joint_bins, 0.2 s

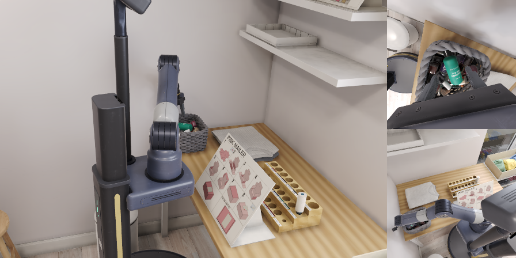R joints -64 62 51 -15 66 132, 370 529 149, 22 -8 -97, 86 48 15, 68. Torso joints 534. Base. Camera -482 -1271 1034, 42 80 -44, 89 -45 4

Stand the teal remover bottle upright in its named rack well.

129 128 130 129 124 128 148 128 128 128 128
